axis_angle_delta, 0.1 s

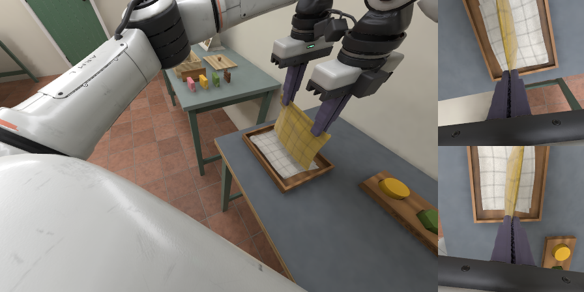R 496 -52 186, 10 -9 -99, 70 -70 13, 2. L 591 46 188, 9 -9 -99, -70 70 -13, 2. Base. Camera 138 37 443, 56 31 -76, 48 -88 0

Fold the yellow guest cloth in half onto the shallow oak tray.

right position: 1.8 -1.2 -0.2; rotation: -0.66 -0.65 0.38 3.9; gripper: 0.0
left position: 1.6 -0.9 -0.2; rotation: -0.62 -0.62 0.48 4.2; gripper: 0.0
base: 0.0 0.0 0.0
